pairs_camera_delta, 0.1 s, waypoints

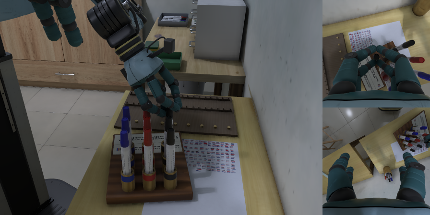R -152 -60 304, 0 86 51, 55 -43 72, 112, tips 19 -66 131, 19 66 131, -19 66 131, -19 -66 131. L 17 0 637, 54 81 22, -38 47 -80, 0, tips 19 7 130, 19 -7 130, -19 -7 129, -19 8 129. Base. Camera 1241, 0 -86 -51

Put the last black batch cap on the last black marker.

R: position x=+0 y=+0 z=+0 | L: position x=+0 y=+0 z=+0 rotation rx=+0.4 ry=+0.1 rz=-0.1 grip=+18 thumb thumb_x=+0 thumb_y=+15 thumb_z=+1 index index_x=+0 index_y=-15 index_z=+0 middle middle_x=+0 middle_y=-15 middle_z=+2 ring ring_x=+0 ring_y=+14 ring_z=+2 | base forward=+0 left=+0 turn_left=+0.0
